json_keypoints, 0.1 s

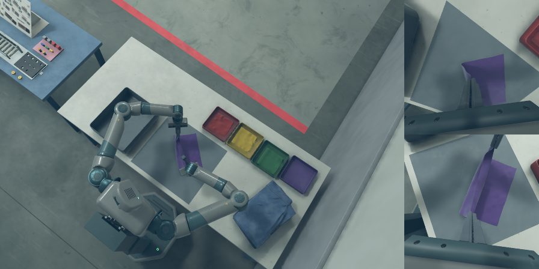R 470 -80 905, 11 24 -96, 87 -50 -2, 1. L 634 117 904, -22 -16 -96, 65 -76 -2, 2. Base. Camera 71 -373 2976, 30 16 -94, 58 -81 5
{"right": {"points": [456.8, -108.3, 1020.5, 461.1, -74.3, 905.1, 479.5, -84.8, 904.6]}, "left": {"points": [660.3, 136.3, 1019.6, 641.0, 108.8, 903.9, 626.8, 125.2, 904.4]}, "base": [0.0, 0.0, 0.000]}

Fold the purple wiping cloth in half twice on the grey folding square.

{"right": {"points": [455.5, -109.1, 1021.2, 460.2, -75.2, 905.8, 477.6, -85.1, 905.3]}, "left": {"points": [659.2, 134.3, 1021.3, 640.7, 107.1, 905.3, 625.9, 124.3, 905.9]}, "base": [31.2, -25.2, 0.000]}
